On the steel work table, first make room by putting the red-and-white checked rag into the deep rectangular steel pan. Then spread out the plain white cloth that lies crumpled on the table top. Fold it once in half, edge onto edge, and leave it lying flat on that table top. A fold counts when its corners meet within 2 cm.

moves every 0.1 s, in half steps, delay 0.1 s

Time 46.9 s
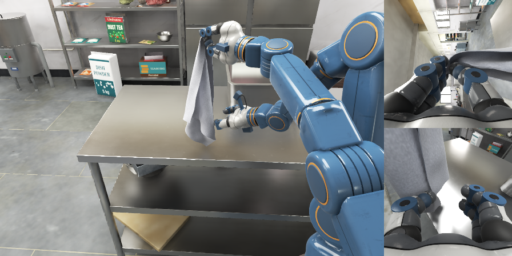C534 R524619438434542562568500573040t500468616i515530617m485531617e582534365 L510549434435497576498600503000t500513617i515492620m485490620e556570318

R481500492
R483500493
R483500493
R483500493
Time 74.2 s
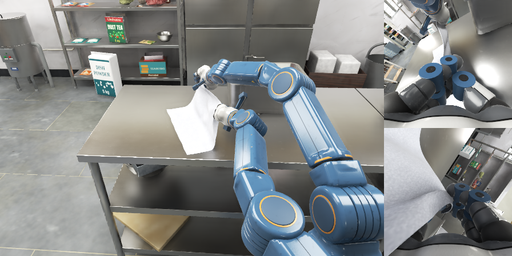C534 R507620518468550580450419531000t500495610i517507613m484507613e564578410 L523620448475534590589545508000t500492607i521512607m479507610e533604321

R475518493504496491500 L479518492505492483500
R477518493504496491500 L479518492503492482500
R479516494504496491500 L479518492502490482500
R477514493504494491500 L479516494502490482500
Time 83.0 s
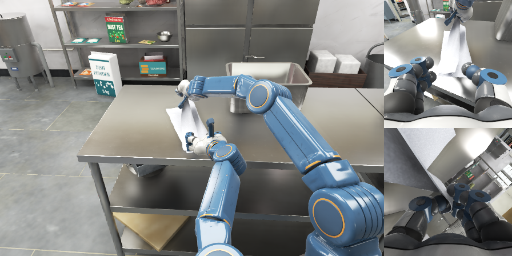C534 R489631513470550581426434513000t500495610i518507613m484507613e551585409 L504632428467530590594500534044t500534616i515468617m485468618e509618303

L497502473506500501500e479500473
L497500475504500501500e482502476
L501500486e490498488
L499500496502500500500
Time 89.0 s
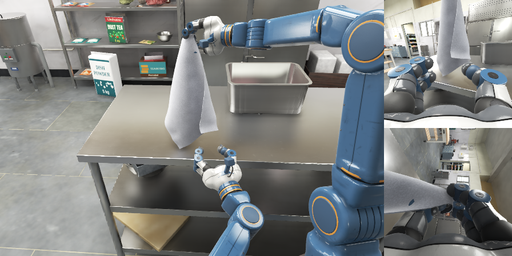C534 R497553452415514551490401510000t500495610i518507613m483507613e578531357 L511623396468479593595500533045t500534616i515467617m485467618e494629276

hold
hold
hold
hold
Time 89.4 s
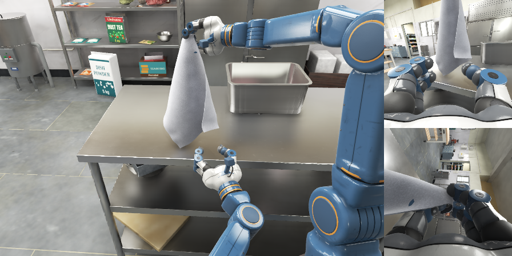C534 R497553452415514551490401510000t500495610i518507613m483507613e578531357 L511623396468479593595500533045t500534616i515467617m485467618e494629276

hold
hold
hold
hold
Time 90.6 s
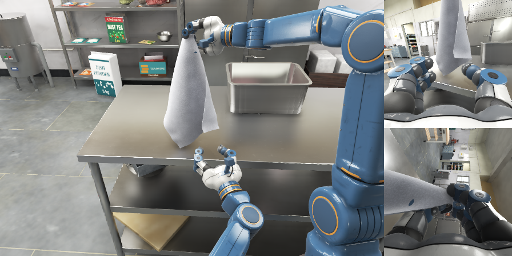C534 R497553452415514551490401510000t500495610i518507613m483507613e578531357 L511623396468479593595500533045t500534616i515467617m485467618e494629276

hold
hold
hold
hold
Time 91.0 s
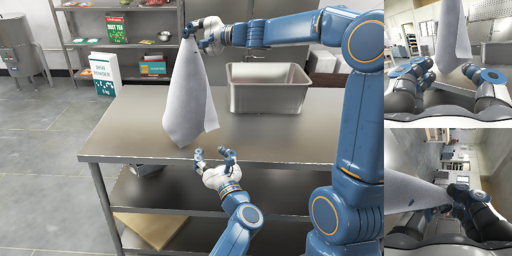C534 R497553452415514551490401510000t500495610i518507613m483507613e578531357 L511623396468479593595500533045t500534616i515467617m485467618e494629276

hold
hold
hold
hold
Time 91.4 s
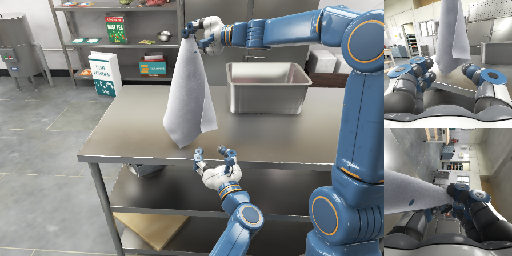C534 R497553452415514551490401510000t500495610i518507613m483507613e578531357 L511623396468479593595500533045t500534616i515467617m485467618e494629276

hold
hold
hold
hold
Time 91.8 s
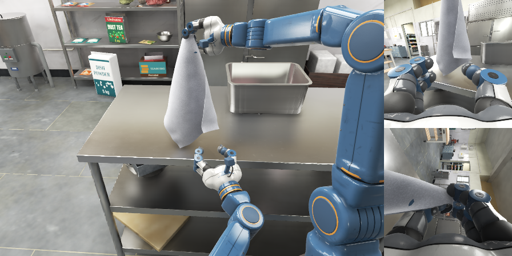C534 R497553452415514551490401510000t500495610i518507613m483507613e578531357 L511623396468479593595500533045t500534616i515467617m485467618e494629276

hold
hold
hold
hold
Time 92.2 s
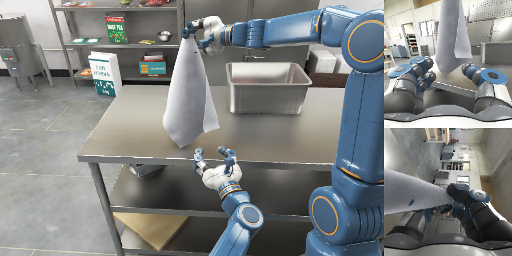C534 R497553452415514551490401510000t500495610i518507613m483507613e578531357 L511623396468479593595500533045t500534616i515467617m485467618e494629276

hold
hold
hold
hold
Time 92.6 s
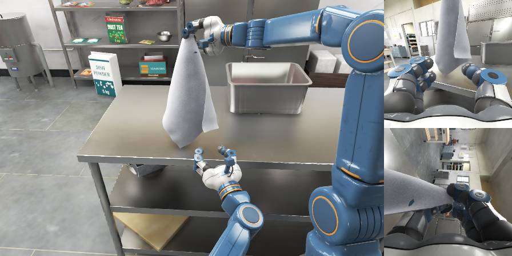C534 R497553452415514551490401510000t500495610i518507613m483507613e578531357 L511623396468479593595500533045t500534616i515467617m485467618e494629276

hold
hold
hold
hold
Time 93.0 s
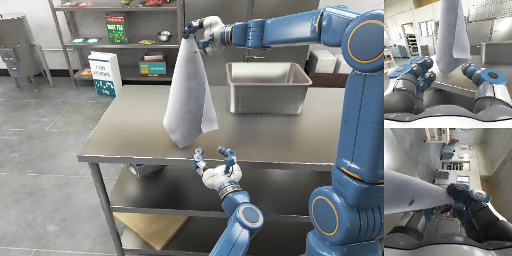C534 R497553452415514551490401510000t500495610i518507613m483507613e578531357 L511623396468479593595500533045t500534616i515467617m485467618e494629276

hold
hold
hold
hold
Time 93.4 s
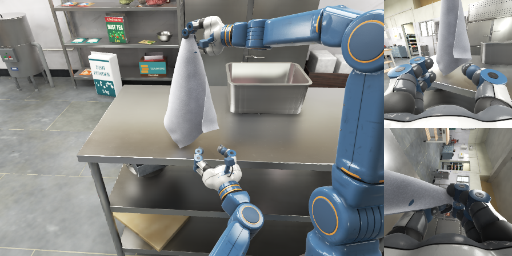C534 R497553452415514551490401510000t500495610i518507613m483507613e578531357 L511623396468479593595500533045t500534616i515467617m485467618e494629276

hold
hold
hold
hold
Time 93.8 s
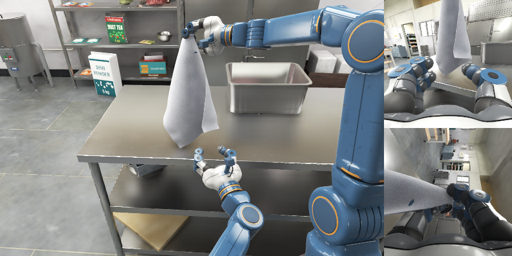C534 R497553452415514551490401510000t500495610i518507613m483507613e578531357 L511623396468479593595500533045t500534616i515467617m485467618e494629276

hold
hold
hold
hold
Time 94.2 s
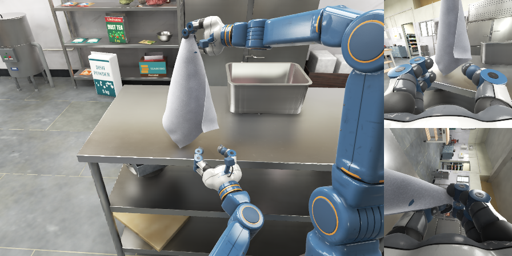C534 R497553452415514551490401510000t500495610i518507613m483507613e578531357 L511623396468479593595500533045t500534616i515467617m485467618e494629276

hold
hold
hold
hold
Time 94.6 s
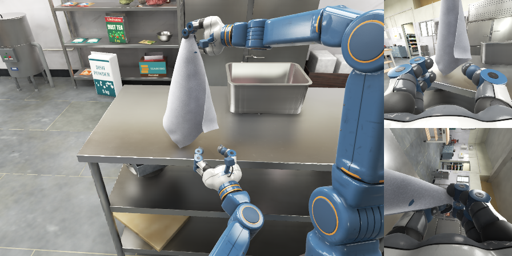C534 R497553452415514551490401510000t500495610i518507613m483507613e578531357 L511623396468479593595500533045t500534616i515467617m485467618e494629276

hold
hold
hold
hold
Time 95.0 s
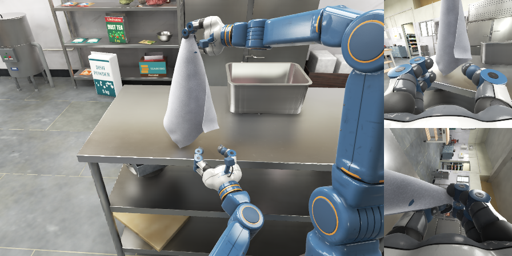C534 R497553452415514551490401510000t500495610i518507613m483507613e578531357 L511623396468479593595500533045t500534616i515467617m485467618e494629276

hold
hold
L495502507503506496500t500499500m500501500e498492500
L491502515507514493500t500496499i500503500m500504499e498486502
L488504522511520488500t500498500i500502500m500502500e501510496
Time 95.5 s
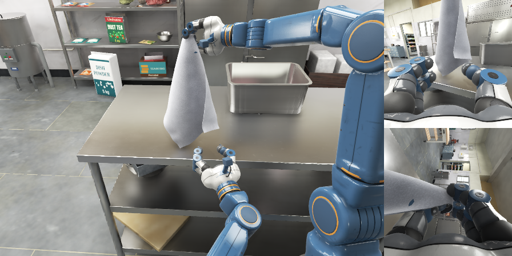C534 R497553452415514551490401510000t500495610i518507613m483507613e578531357 L510623397471478593596497529044t500534616i515467617m485467618e494629276

L482506527511524484500t500496499i500503499m500503499e504522499
L480508529514526482500t500492497i500506498m500506498e507526504
L480508529514526482500t500500501i500500501m499500500e512530511
L482508529514526482500t500502501i500499501m500499501e516532513
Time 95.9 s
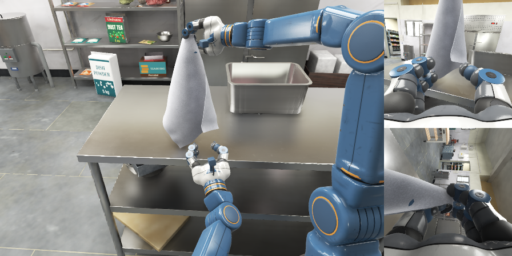C534 R497553452415514551490401510000t500495610i518507613m483507613e578531357 L506624403485472595598484511034t500529614i515471616m485472616e495632276

L480508529514528482500e516522522
L480510531514528480500e514500531
L482512531512526480500e512472541
L486506528512526482500e515460550
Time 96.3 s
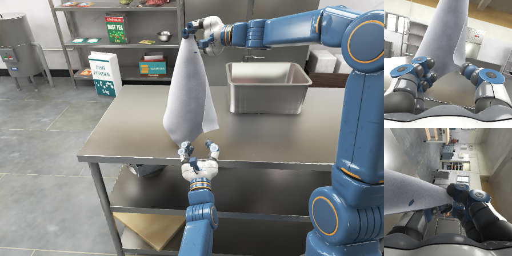C534 R497553452415514551490401510000t500495610i518507613m483507613e578531357 L501627410500463593595470489039t500531616i515470617m485470618e498636282

L491500527513524484500e524468556
L499498524511520486500e527484548
L506494524509518487500
L508492522509516487500
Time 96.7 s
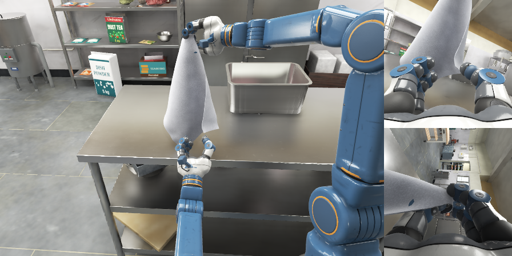C534 R497553453415514551490401510000t500495610i518507613m483507613e578531357 L500627415511454588587462470039t500532616i515470617m485470618e503629293

L508492522509516487500
L508494520508514489500
L509494516505512493500
L504496509503506496500
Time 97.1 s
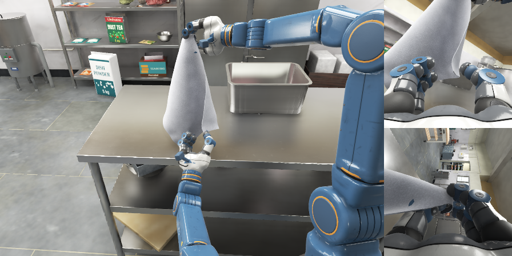C534 R497553453415514551490401510000t500495610i518507613m483507613e578531357 L501626420517448584580457457039t500532616i515470617m485470618e511629303

hold
hold
hold
hold
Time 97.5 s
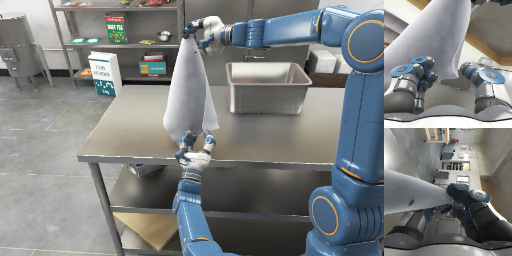C534 R497553452415514551490401510000t500495610i518507613m483507613e578531357 L502625421518447583578457456039t500532616i515470617m485470618e514630306

hold
hold
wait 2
L509494508
L517488516m500501500
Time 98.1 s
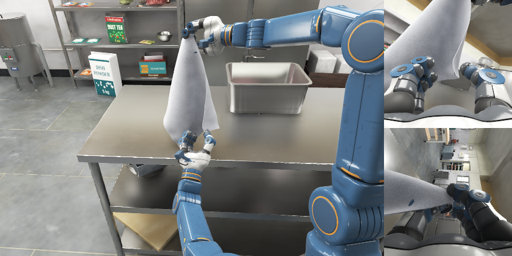C534 R497553452415514551490401510000t500495610i518507613m483507613e578531357 L502625421518447583579457456039t500532616i515470617m485470618e514630306

L523486519t500497499i500502499m500503499
L524484521t500498500i500502500m500503500
L522484521t500497499m500503499
L521486518t500491497i500507498m500507498
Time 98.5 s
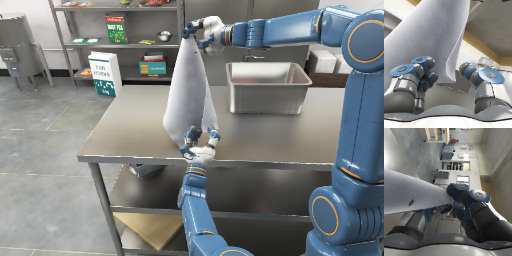C534 R497553452415514551490401510000t500495610i518507613m483507613e578531357 L506622425518447583579457456037t500530616i515471617m485471617e517628309

L516490513t500496500i500504500m500504500
L511492508t500497501i500504501m500504501
L505496503t500498502i500503501m500503501
Lt500497501i500504500m500504500
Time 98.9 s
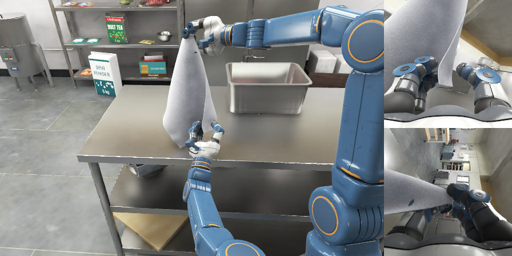C534 R497553452415514551490401510000t500495610i518507613m483507613e578531357 L509620428518447583579457456027t500525615i515475617m485476617e519627311

L500498500t500496500i500505500m500505500
Lt500495500i500505500m500505500
Lt500495500i500505500m500505500
Lt500495500i500506500m500505500
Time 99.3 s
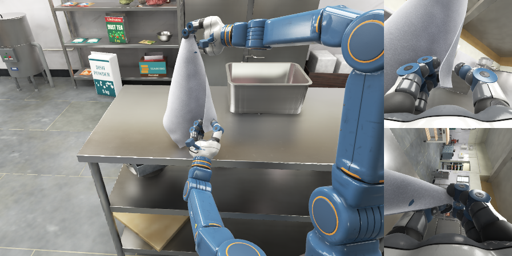C534 R497553452415514551490401510000t500495610i518507613m483507613e578531357 L509620428518447583579457456019t500522616i515479618m485480618e519627311

Lt500495500i500506500m500506500
Lt500495500i500506500m500507502
Lt500495500i500507502m500507502
Lt500495500i500507502m500508501
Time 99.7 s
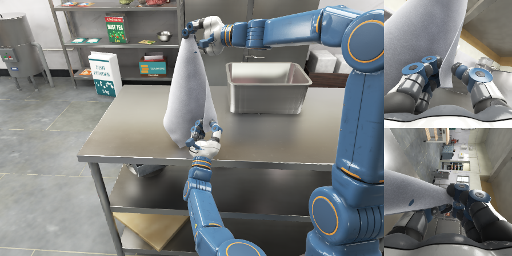C534 R497553452415514551490401510000t500495610i518507613m483507613e578531357 L510620428518447583579457456009t500516616i515485618m485485619e519627311

Lt500494500i500507500m500507499
Lt500494500i500507498m500506498
Lt500494500m500505498
Lt500494499
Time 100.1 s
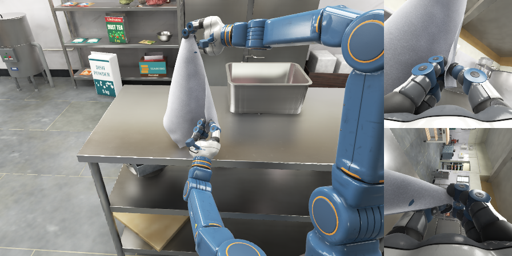C534 R497553452415514551490401510000t500495610i518507613m483507613e578531357 L510620428518447583579457456000t500511617i515491620m485491620e519627311

hold
Lt500498499
Li499504498m501500500
Li499501499
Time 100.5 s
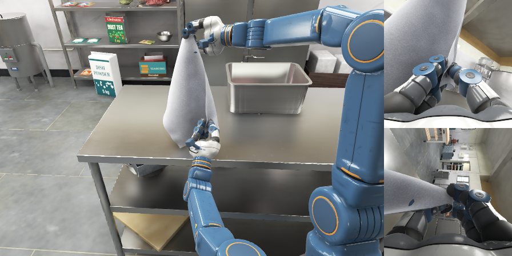C534 R497553452415514551490401510000t500495610i518507613m483507613e578531357 L510620428518447583579457456000t500509617i516491620m484491620e519627311

Lt500488492i499508496m501508496
Lt500480485i499515491m500516491
Lt500475478i499521486m501522486
hold
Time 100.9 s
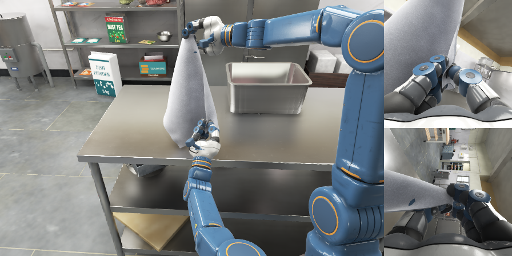C534 R497553452415514551490401510000t500495610i518507613m483507613e578531357 L510620428518447583579457456000t500505616i517493619m482493619e519627311

Lt500479481i497518488m504519487
Lt500480483m506517488
Li493515489
Lt500484485i492516488m509515489
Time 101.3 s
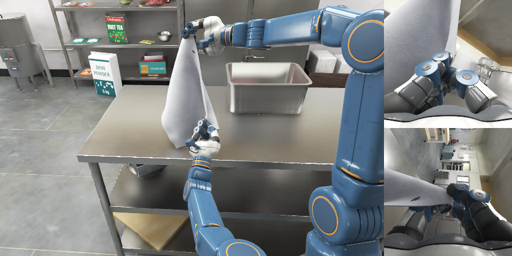C534 R497553452415514551490401510000t500495610i518507613m483507613e578531357 L509620428518447583579457456000t500498612i523499616m476500615e519627311

hold
hold
Lt500486486
hold
